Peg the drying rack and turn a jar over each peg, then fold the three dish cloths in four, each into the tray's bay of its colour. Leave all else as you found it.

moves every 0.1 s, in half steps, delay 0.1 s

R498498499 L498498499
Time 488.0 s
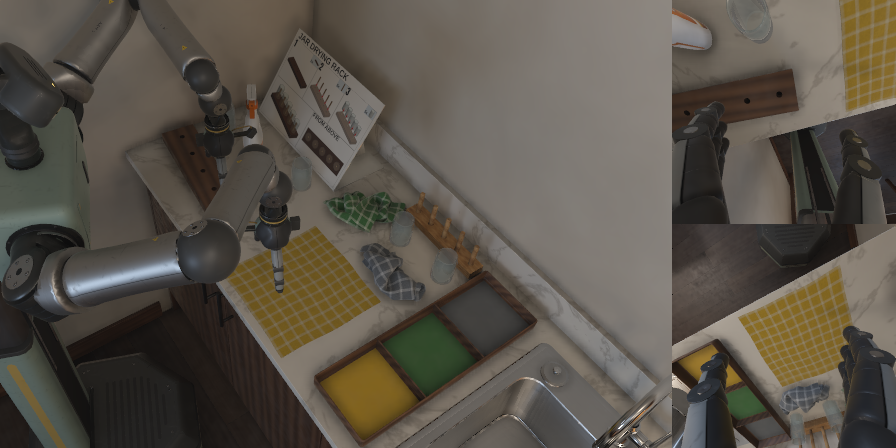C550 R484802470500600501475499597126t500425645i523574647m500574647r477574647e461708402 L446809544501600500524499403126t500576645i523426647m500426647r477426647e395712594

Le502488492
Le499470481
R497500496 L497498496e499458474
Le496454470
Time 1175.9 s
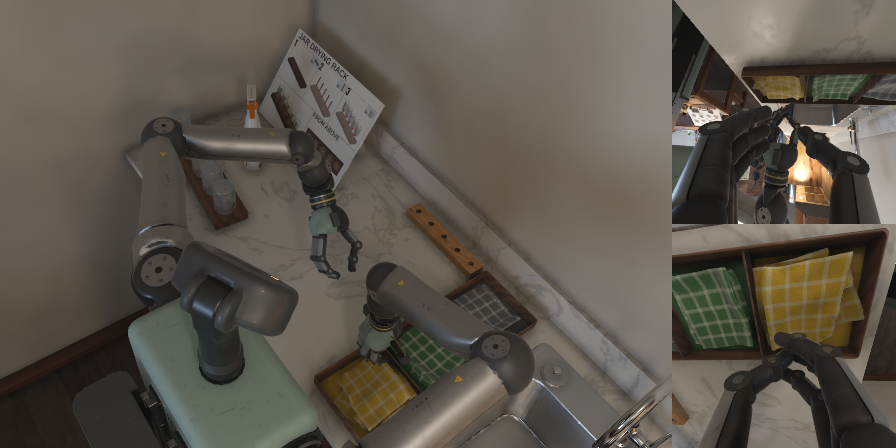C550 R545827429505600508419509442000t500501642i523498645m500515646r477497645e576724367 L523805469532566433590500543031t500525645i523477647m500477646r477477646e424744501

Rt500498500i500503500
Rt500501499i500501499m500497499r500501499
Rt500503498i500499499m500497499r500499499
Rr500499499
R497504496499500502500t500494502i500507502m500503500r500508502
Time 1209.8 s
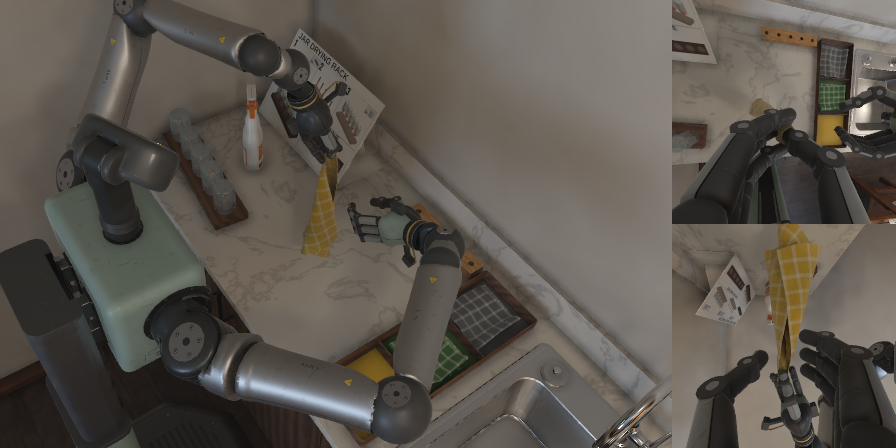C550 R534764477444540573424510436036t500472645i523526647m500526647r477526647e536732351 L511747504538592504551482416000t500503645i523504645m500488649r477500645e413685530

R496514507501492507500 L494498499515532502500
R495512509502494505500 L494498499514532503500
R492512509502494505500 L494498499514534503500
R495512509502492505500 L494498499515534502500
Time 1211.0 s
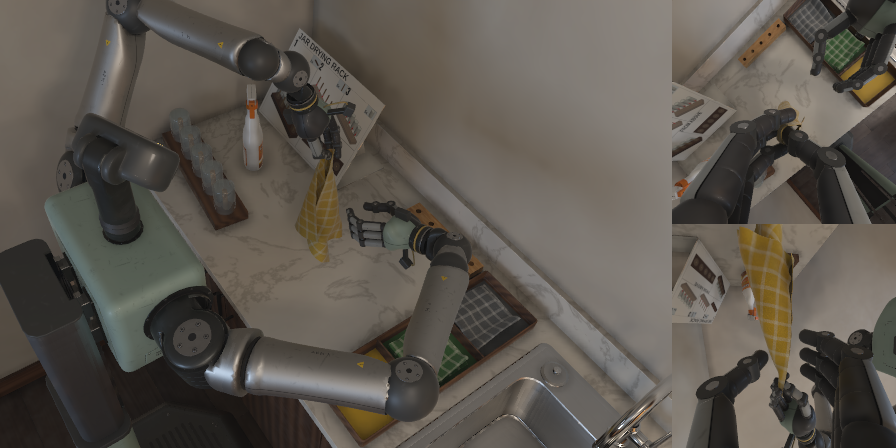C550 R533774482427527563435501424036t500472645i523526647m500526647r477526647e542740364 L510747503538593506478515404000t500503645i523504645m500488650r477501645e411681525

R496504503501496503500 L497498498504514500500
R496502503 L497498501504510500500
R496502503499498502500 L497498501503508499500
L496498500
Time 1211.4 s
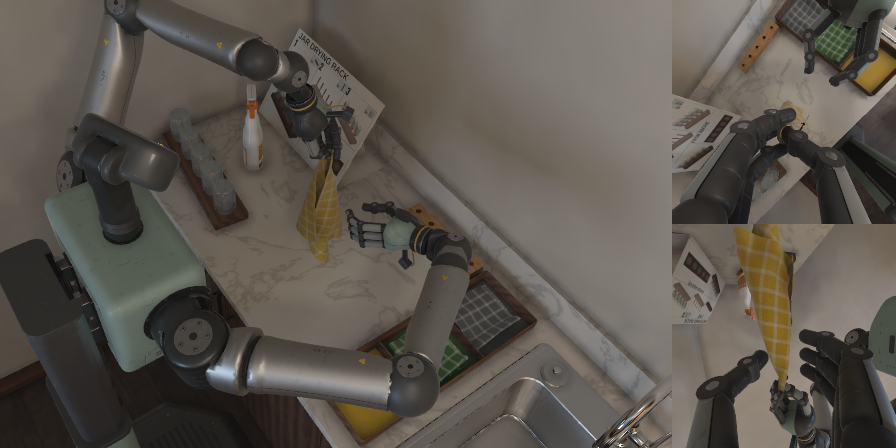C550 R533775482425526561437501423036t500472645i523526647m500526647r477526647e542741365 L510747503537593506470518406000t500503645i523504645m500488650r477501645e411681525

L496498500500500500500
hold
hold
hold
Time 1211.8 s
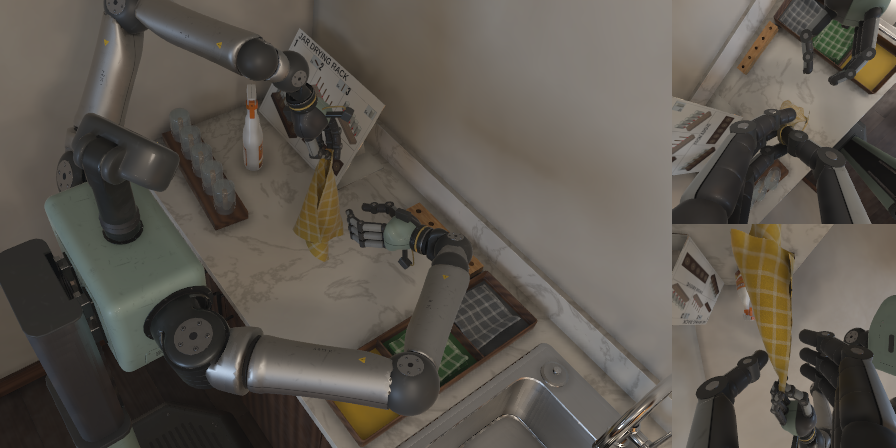C550 R533775482425526561437500422036t500472645i523526647m500526647r477526647e542741366 L510747503537593506468519407000t500503645i523504645m500488650r477501645e411681525

hold
R496498503 L495500502
L494500503
hold
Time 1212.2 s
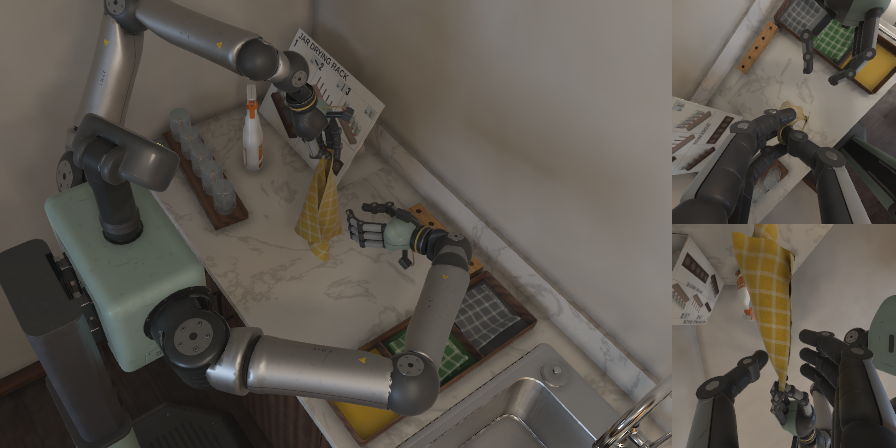C550 R533775483425526561437500422036t500472645i523526647m500526647r477526647e542741366 L510747503537593506468519407000t500503645i523504645m500488650r477501645e411681525

hold
hold
hold
hold
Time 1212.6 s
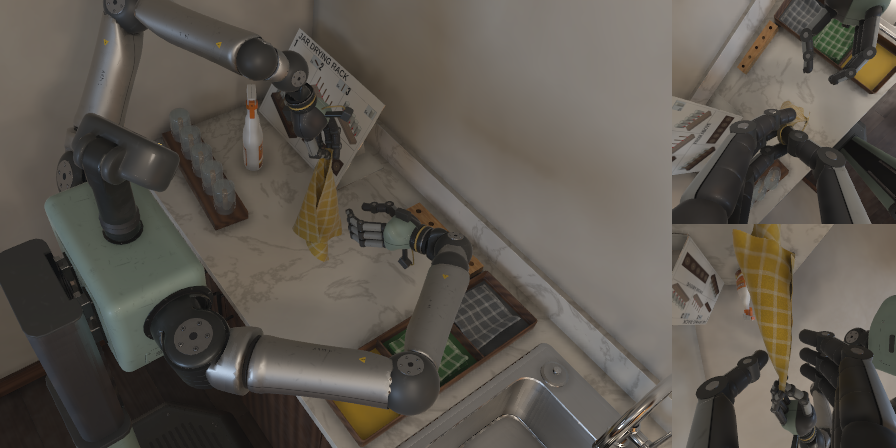C550 R533775483425526561437500422036t500472645i523526647m500526647r477526647e542741366 L510747503537593506468519407000t500503645i523504645m500488650r477501645e411681525

hold
hold
hold
hold
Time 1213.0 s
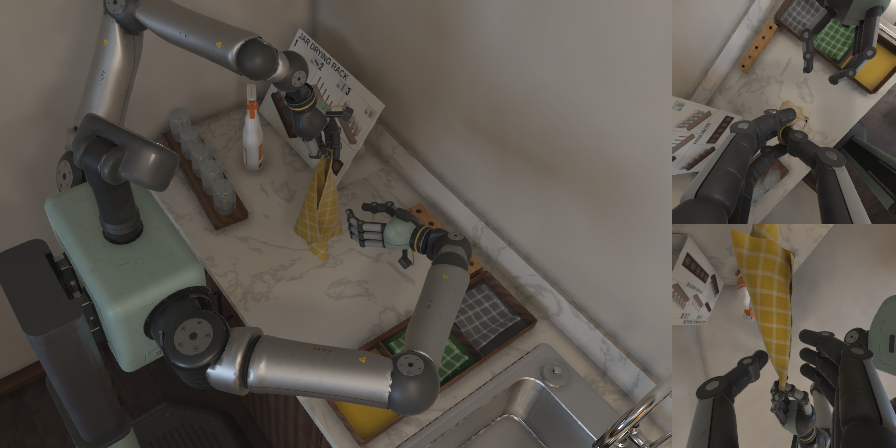C550 R533775483425526561437500422036t500472645i523526647m500526647r477526647e542741366 L510747503537593506468519407000t500503645i523504645m500488650r477501645e411681525

hold
hold
hold
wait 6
R491508500t500501500i500499500m500499500r500499500
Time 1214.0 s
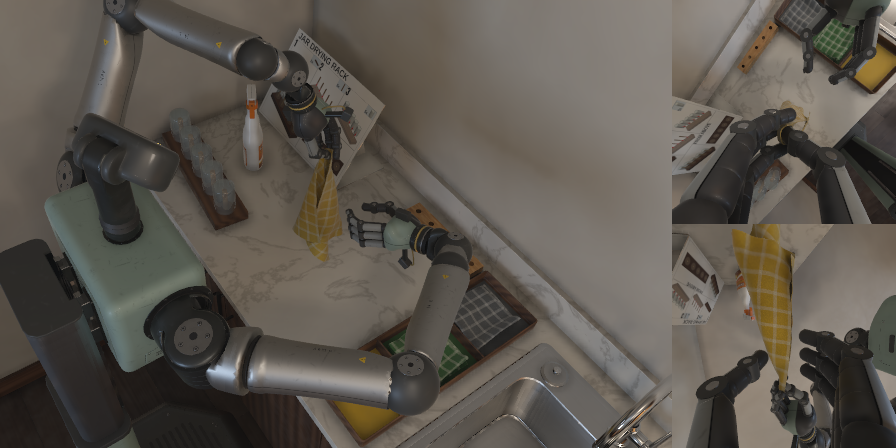C550 R533775483425526561437500422036t500472645i523526647m500526647r477526647e542741366 L510747503537593506468519407000t500503645i523504645m500488650r477501645e411681525

R487522499t500505500i500495500m500495500r500495500
R483538497t500503499i500498499m500498499r500498499
R479548497502498501500t500506498i500497499m500497499r500497499 L497498501
R474554497t500502500i500498500m500498500r500498500
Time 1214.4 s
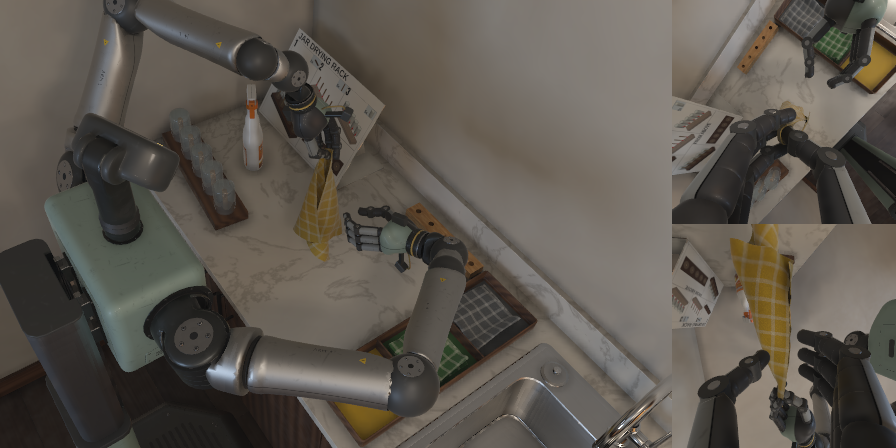C550 R531780482425526561437500422030t500475645i523523647m500523647r477523647e543743366 L510747503537593506468519407000t500503645i523504645m500488650r477501645e411681525

R472552500t500502500i500499500m500499500r500499500e503512506
R469550501t500504499i500498500m500498500r500498500
R469546503t500499500i500501500m500501500r500501500
R469542503t500502500i500499500m500499500r500499500
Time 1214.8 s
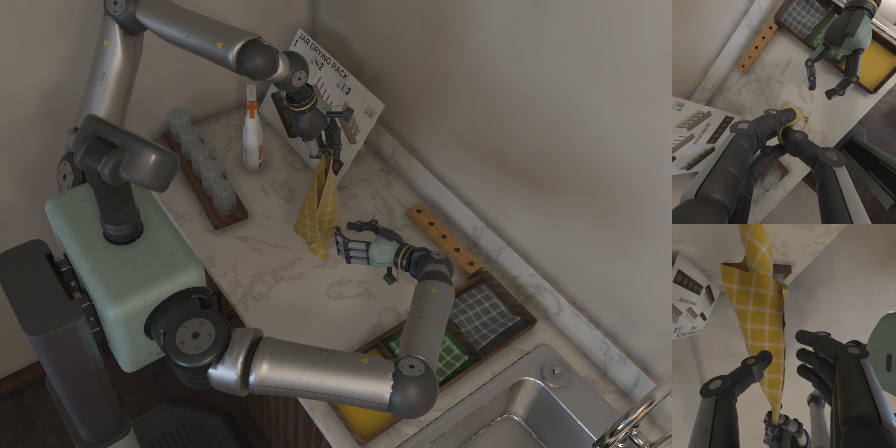C550 R525792482424525560438500422026t500478644i523522646m500522646r477522646e543746367 L510747503537593506468519407000t500503645i523504645m500488650r477501645e411681525

R472536505t500498501
R475528504t500501500
R479522504t500499500
R482516504t500499500
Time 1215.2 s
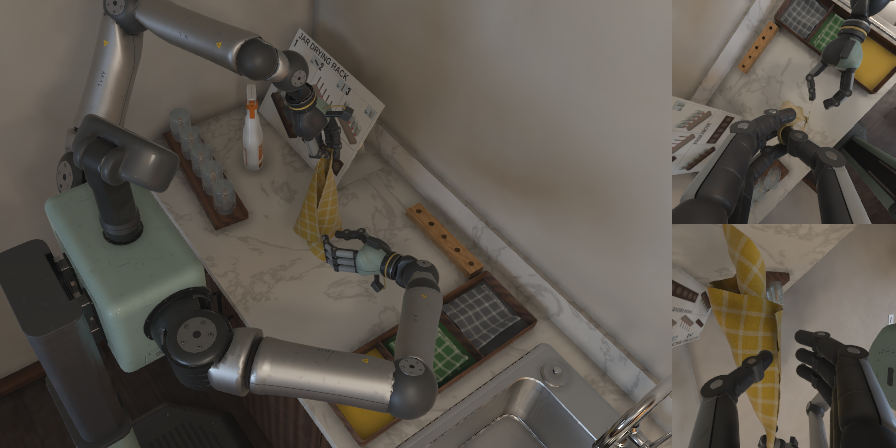C550 R519801483424525560438500422025t500478644i523521646m500521646r477521646e543750368 L510747503537593506468519407000t500503645i523504645m500488650r477501645e411681525

R487512502
R491506500
R496500500
hold
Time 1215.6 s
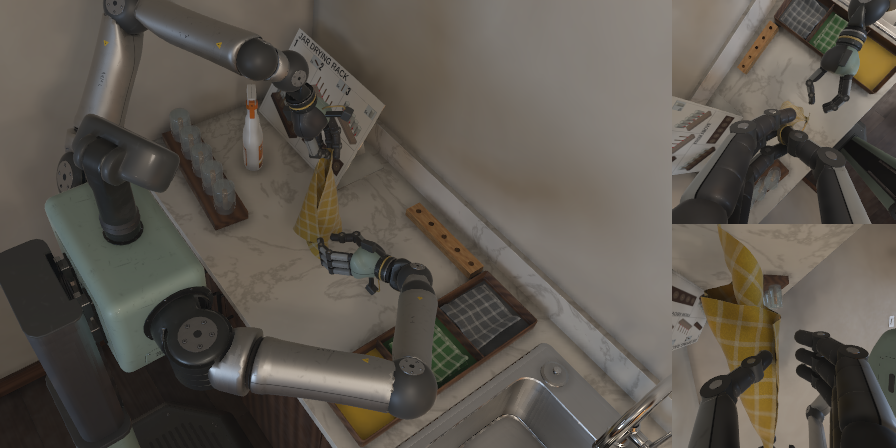C550 R517803484424525560438500422026t500478644i523521646m500521646r477521646e544751369 L510747503537593506468519407000t500503645i523504645m500488650r477501645e411681525

hold
R494500503
R489502508
R484504512
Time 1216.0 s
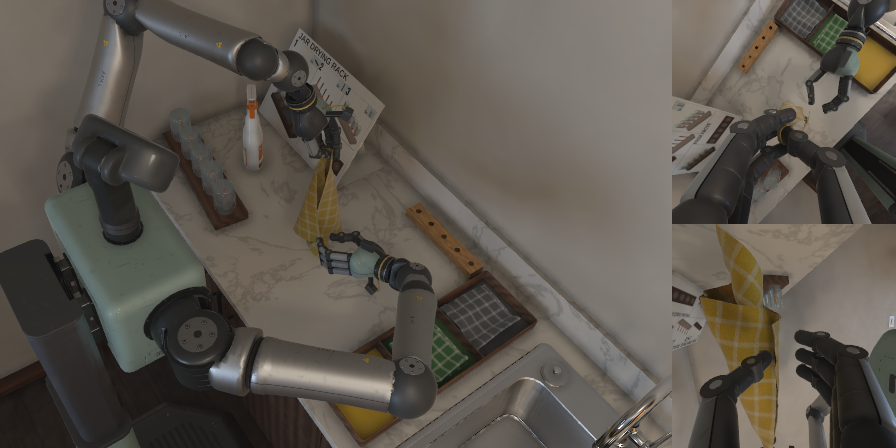C550 R517804484424525560438500422026t500477644i523521646m500521646r477521646e544751369 L510747503537593506468519407000t500503645i523504645m500488650r477501645e411681525

R483506514
R481506513
R481506513
R480506514
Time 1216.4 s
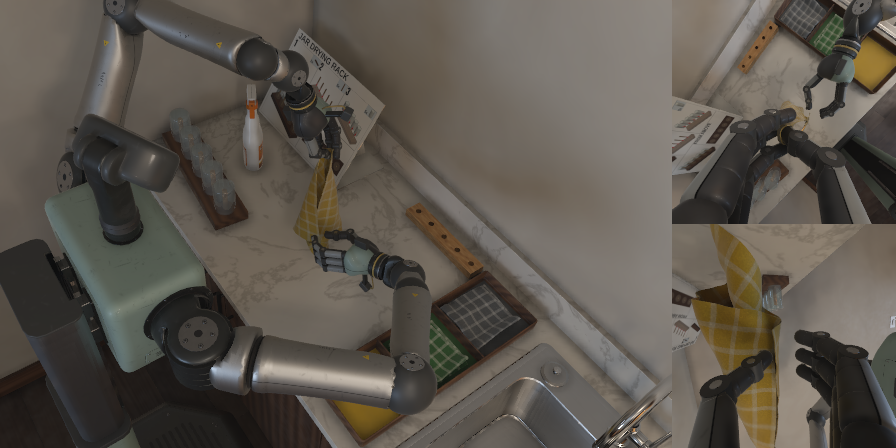C550 R513805487424525560438500422026t500477644i523521646m500521646r477521646e544752372 L510747503537593506468519407000t500503645i523504645m500488650r477501645e411681525

R480506512
R481504510
R482504508
R484502505
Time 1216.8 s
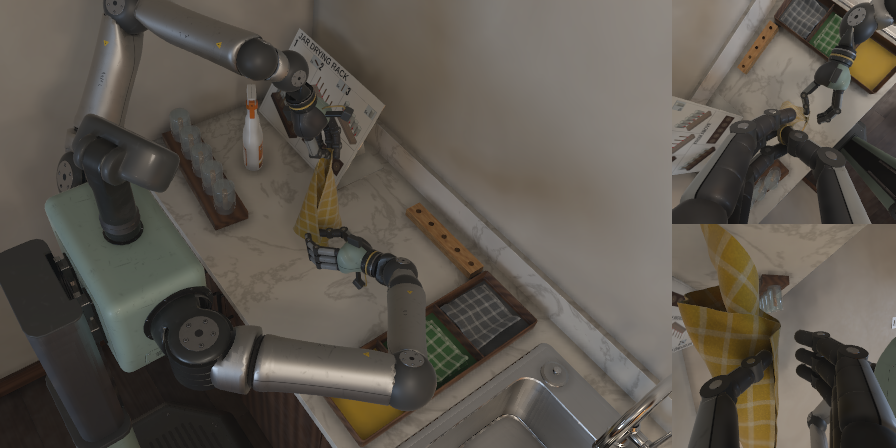C550 R509807490424526560438500422026t500477644i523521646m500521646r477521646e544753374 L510747503537593506468519407000t500503645i523504645m500488650r477501645e411681525

R486502504
R489500503
R492500502
hold
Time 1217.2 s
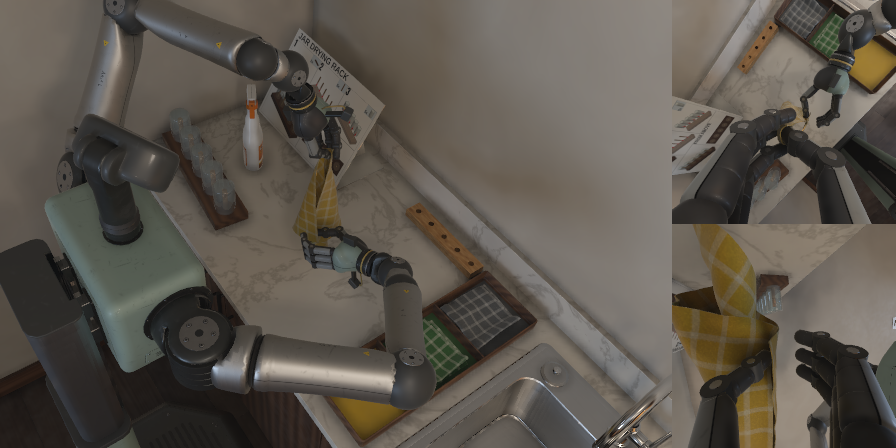C550 R508807490424526560438500422026t500477644i523521646m500521646r477521646e544754374 L510747503537593506468519407000t500503645i523504645m500488650r477501645e411681525

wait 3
R495498502t500502500i500498500m500497500r500498500
R490500506t500504500i500496500m500496500r500496500
R487502507500498500500
R490502506t500504500i500496500m500496500r500496500
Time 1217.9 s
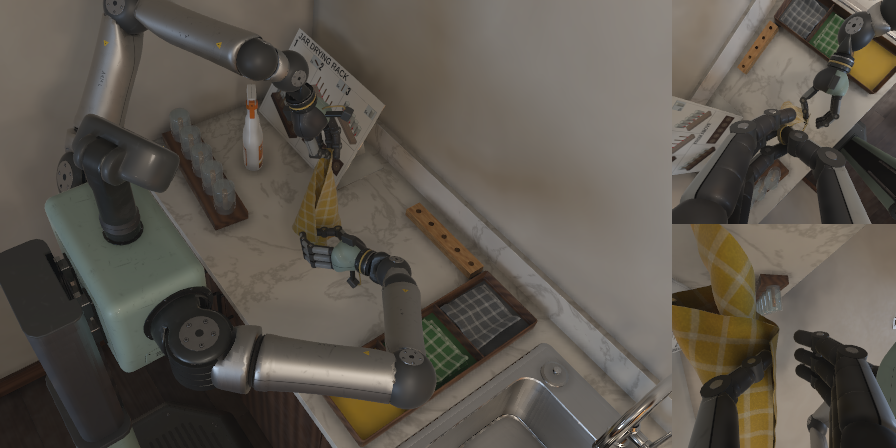C550 R507808491424526560438500422023t500479644i523519646m500519646r477519646e544754375 L510747503537593506468519407000t500503645i523504645m500488650r477501645e411681525

R493500505t500504500i500496500m500496500r500496500
Ri500496500m500496500r500496500
R496500503t500504500i500496500m500496500r500496500
R496500503i500496500m500496500r500496500
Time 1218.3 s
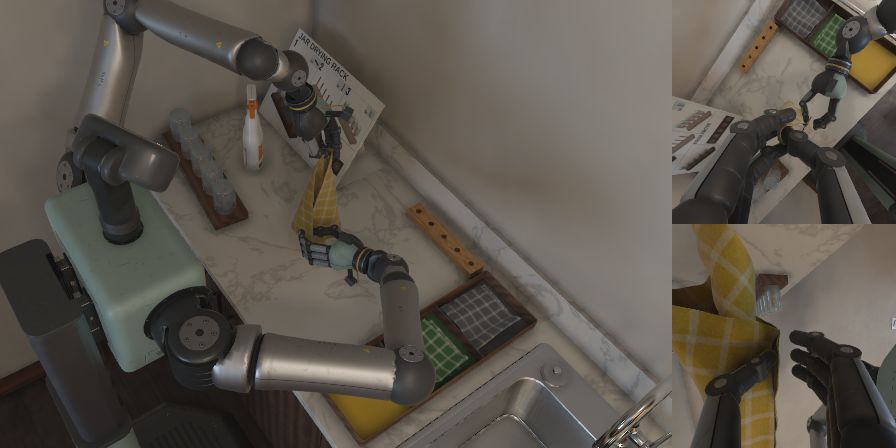C550 R506808492424525559439500421014t500483644i523515646m500515646r477515646e544754376 L510747503537593506468519407000t500503645i523504645m500488650r477501645e411681525

R496498503t500504500i500496500m500496500r500496500
R499498502i500496500m500496500r500496500
Rt500504500i500496500m500496500r500496500
R499500502i500496500m500496500r500496500
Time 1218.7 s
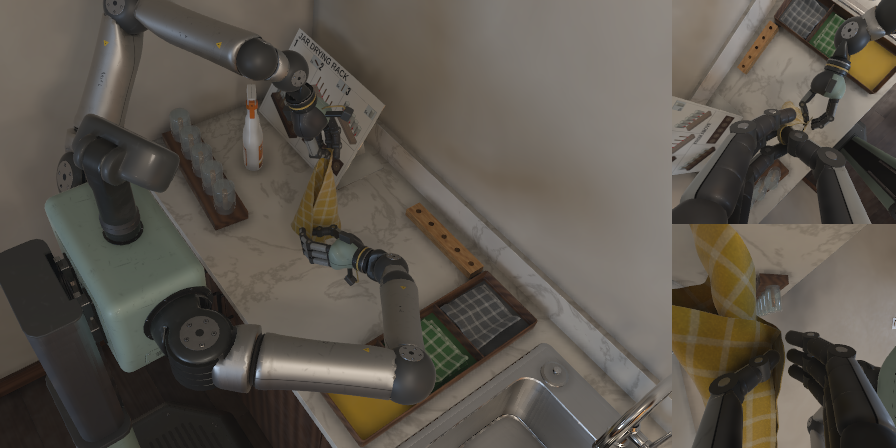C550 R506808493424525560438500421005t500487644i523510646m500510646r477510646e544754377 L510747503537593506468519407000t500503645i523504645m500488650r477501645e411681525

Rt500504500i500496500m500496500r500496500
R497498501i500496500m500496500r500496500
R497498501t500504500i500496500m500495500r500496500
Rt500505500i500496500m500494499r500495500
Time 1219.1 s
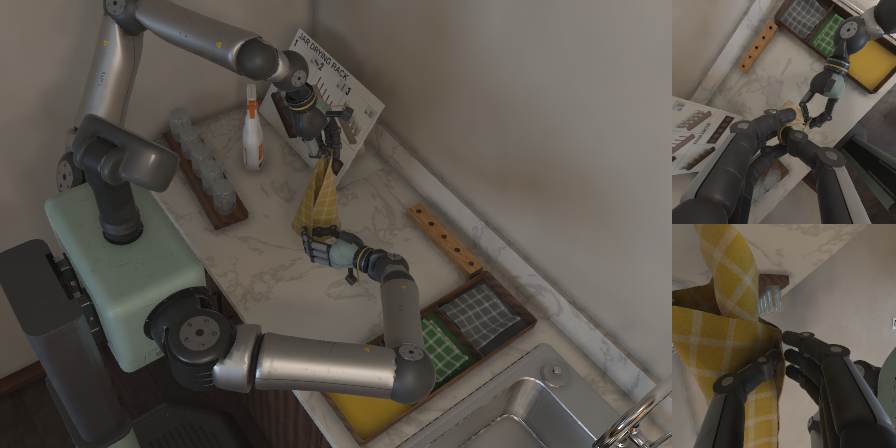C550 R506808493424525559438500421000t500489645i523506646m500507647r477506646e545755377 L510747503537593506468519407000t500503645i523504645m500488650r477501645e411681525

Ri500495500m500493499r500495500
Rt500502499i500499500m500496499r500499500
Rt500506497i500498499m500493497r500498499
Rt500510495i500497498m500491496r500497498
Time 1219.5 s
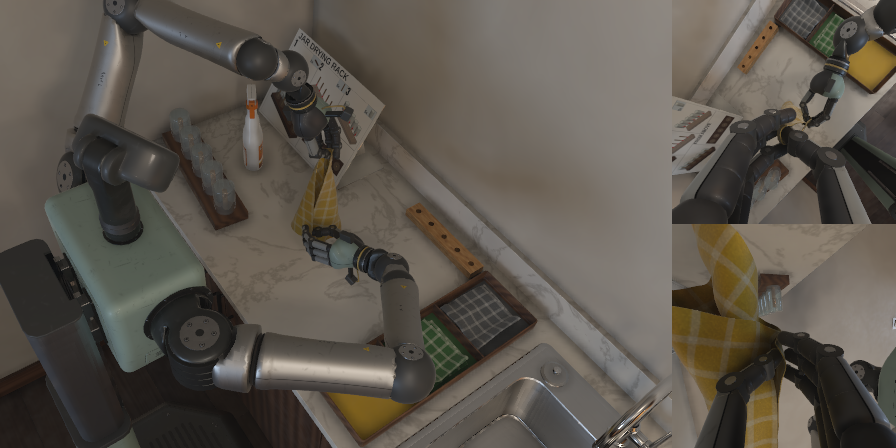C550 R506808493424525559438500421000t500490646i523502647m500507649r477502647e545755377 L510747503537593506468519407000t500503645i523504645m500488650r477501645e411681525

Rt500511496
hold
hold
hold
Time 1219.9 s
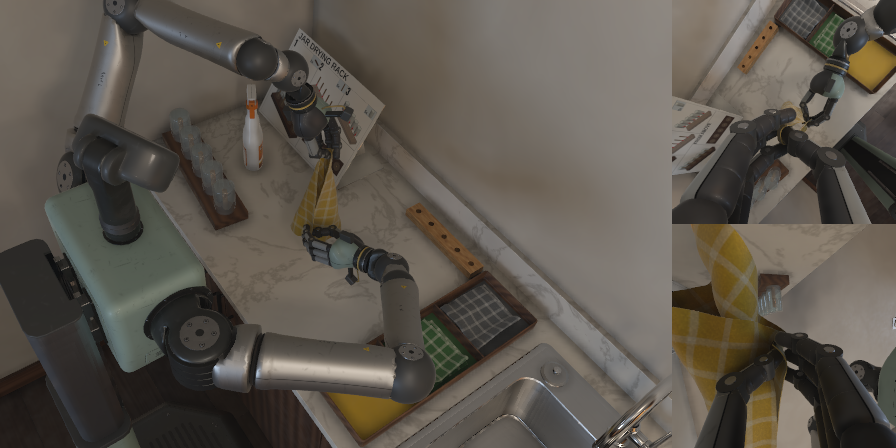C550 R506808493424525559438500421000t500491646i523499645m500508648r477499645e545755377 L510747503537593506468519407000t500503645i523504645m500488650r477501645e411681525

hold
hold
hold
hold
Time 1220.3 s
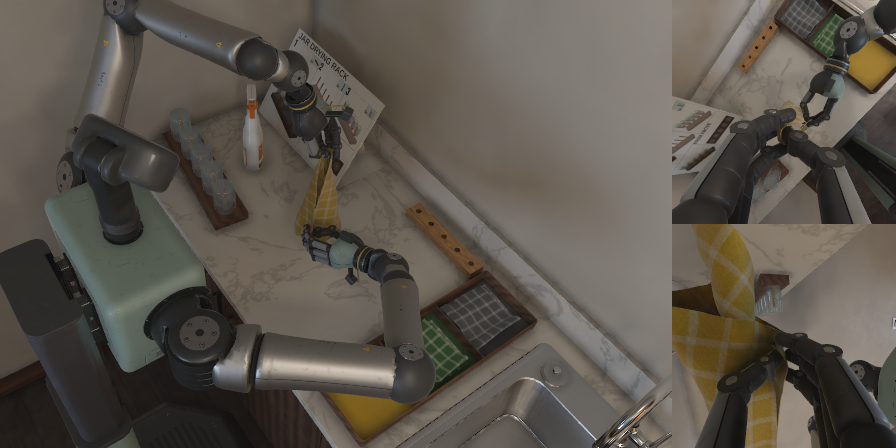C550 R506808493424525559438500421000t500491646i523499645m500508648r477499645e545755377 L510747503537593506468519407000t500503645i523504645m500488650r477501645e411681525

hold
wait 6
R501496498499502497500 L497496501497494501500
R504492497497502496500 L498496503493486501500
R506490494496502495500 L497494505489476499500
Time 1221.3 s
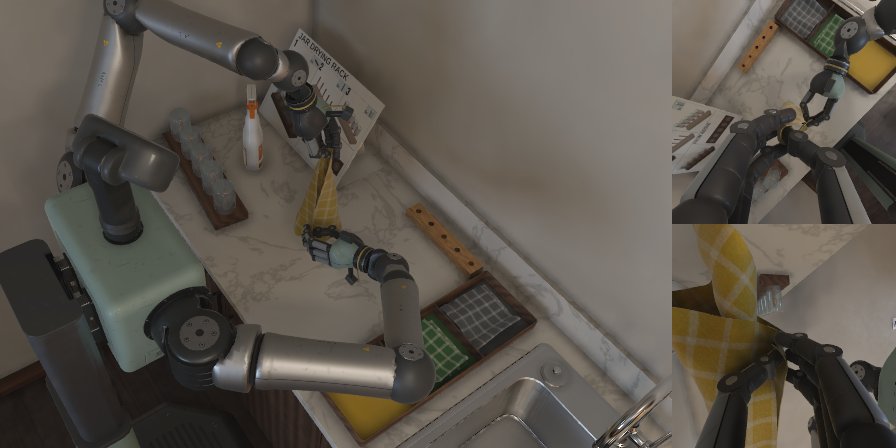C550 R506808493425527560438500422000t500491646i523499645m500508648r477499645e544754376 L510747504537593506471517406000t500503645i523504645m500488650r477501645e411681525

R508488493495502493500 L497494510487468499500
R511486492495502493500 L496492511486466501500
R512486491495502493500 L498492512486466501500
R513486489493504492500 L497494514487466499500
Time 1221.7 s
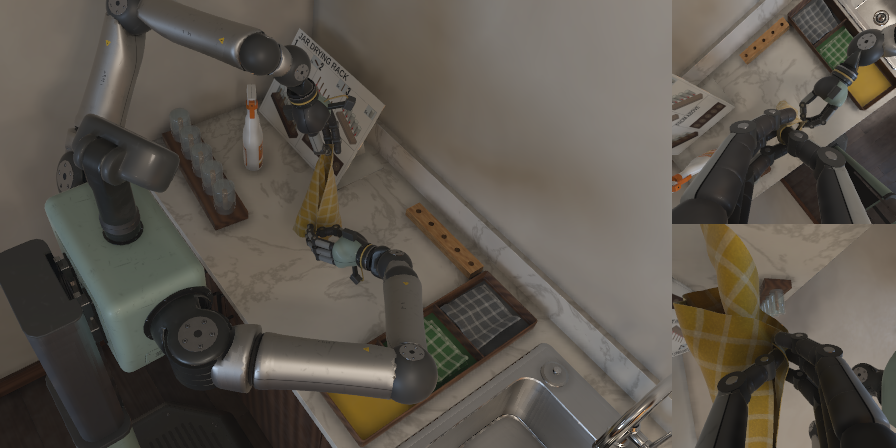C550 R509806491427532560437500423000t500492646i523499645m500508649r477499645e544749374 L510745506536593504494507400000t500503645i523504645m500488650r477501645e412682526

R513484489492504491500 L495496513487466499500
R511486488492504491500 L495496513487468499500
R513486489492504489500e497470494 L495496513487466499500
R513484489492504489500e496466495 L494498515486466501500
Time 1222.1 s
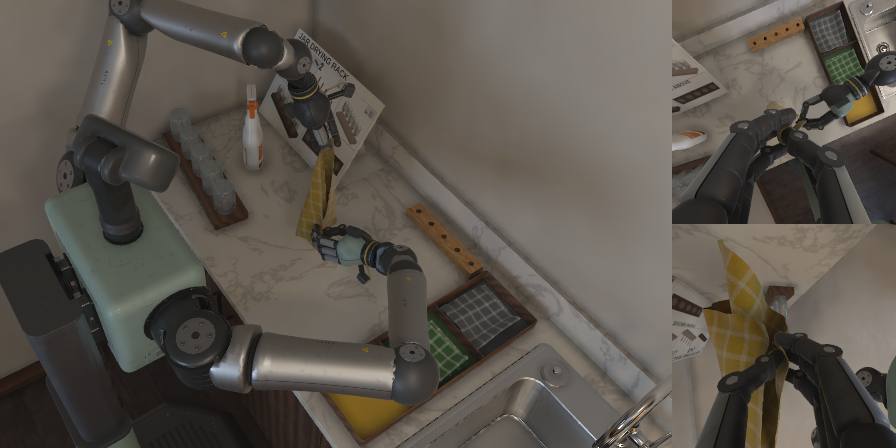C550 R512803489430539560435500424000t500492646i523499645m500508649r477499645e544745372 L510745508535594504516498401000t500503645i523504645m500488650r477501645e412684528

R513482489492504489500 L494500515486466501500
R513484489492504491500 L494500515487466499500
R515484490492504491500 L494500515487466499500
R513484489491504488500 L494502515487466502500e499498502
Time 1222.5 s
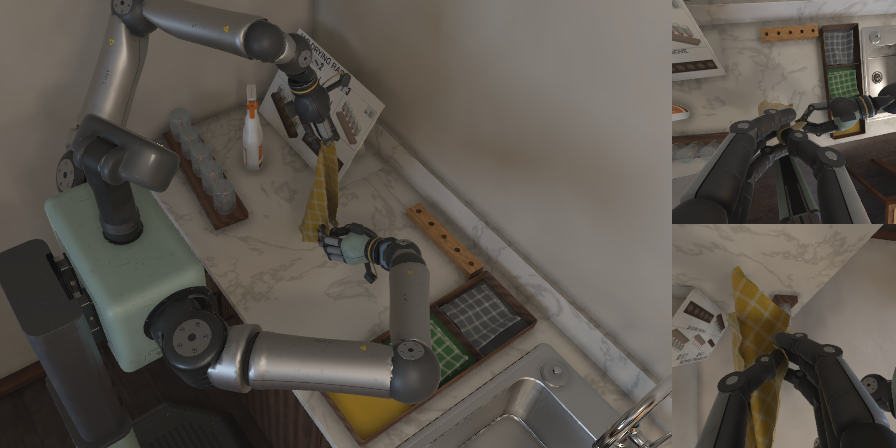C550 R516800487436548560432501426000t500492645i523499645m500508649r477499645e543738370 L509745512534594502541487410000t500503645i523504645m500488650r477501645e412686531

R513484489491504488500 L494504515487466502500e497496496
R514484487491504488500 L492504514487466502500e500504504
R514484487491504488500 L494506515486466501500e503510511
R514482492491504488500 L494508515487466499500
